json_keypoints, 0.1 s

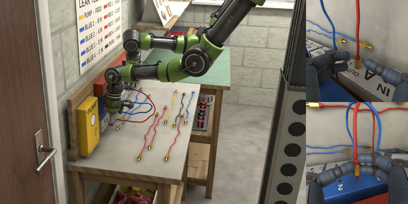R 589 -42 1017, 0 26 -96, -9 96 26, 4, tips 0 -12 126, 12 9 131, -12 10 131. L 621 66 929, 9 -58 -81, 8 82 -57, 25, tips 0 21 129, 12 -20 130, -12 -22 130. Base. Camera 184 1411 1614, 18 -90 -40, -98 -21 2
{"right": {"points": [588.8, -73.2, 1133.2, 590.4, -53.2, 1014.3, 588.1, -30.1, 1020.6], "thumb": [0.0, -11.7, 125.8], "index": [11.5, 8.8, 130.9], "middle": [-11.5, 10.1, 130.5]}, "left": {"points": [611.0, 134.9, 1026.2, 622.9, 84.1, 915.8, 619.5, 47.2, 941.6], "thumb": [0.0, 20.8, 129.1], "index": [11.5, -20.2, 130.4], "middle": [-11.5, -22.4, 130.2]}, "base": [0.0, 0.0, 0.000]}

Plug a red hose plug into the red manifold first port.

{"right": {"points": [589.3, -72.9, 1133.3, 590.7, -51.1, 1014.9, 588.8, -31.9, 1020.1], "thumb": [0.0, -3.2, 121.3], "index": [11.5, -0.2, 125.0], "middle": [-11.5, 0.4, 124.9]}, "left": {"points": [606.2, 139.6, 1032.4, 618.0, 88.3, 922.3, 614.7, 52.3, 947.6], "thumb": [0.0, 21.0, 128.5], "index": [11.5, -20.4, 129.9], "middle": [-11.5, -20.1, 130.2]}, "base": [0.1, 0.1, 0.000]}
